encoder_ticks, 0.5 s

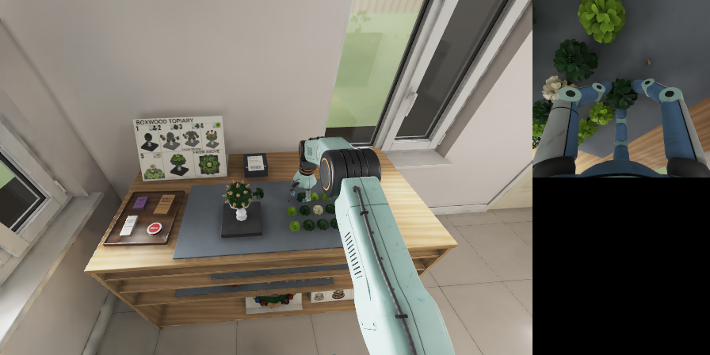R joints 17 59 57 3 57 -13, 613 -192 819, 0 0 -100, 100 -9 0, 35, tips 0 -24 146, 22 12 147, -23 13 147. Torso joints 269. Base. Head -20 42. Camera 52 182 1526, 70 -25 -67, -34 -94 0
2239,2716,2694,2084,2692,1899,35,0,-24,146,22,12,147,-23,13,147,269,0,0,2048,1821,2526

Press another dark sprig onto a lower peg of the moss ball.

2239,2705,2698,2083,2698,1899,18,0,0,135,-9,-5,127,6,-4,128,269,0,0,2048,1822,2527
